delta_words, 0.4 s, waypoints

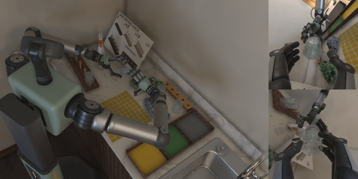R 74 1178 1112, -71 -4 71, -8 -99 -14, 51, tips 0 -38 145, 23 22 147, 0 31 146, -23 22 146. L 10 1180 1158, 89 8 -44, -25 90 -35, 80, tips 0 50 145, 23 -47 147, 0 -48 147, -23 -48 147. Base. Camera 2320, 6 76 64, 100 -8 0

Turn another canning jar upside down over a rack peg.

R right 0 tipaway 0 close 15t500514498i500493498m500493499r500493498 L right 13 down 1 near 9 open 1t500500500i500500500m500500500r500500500 B500500500
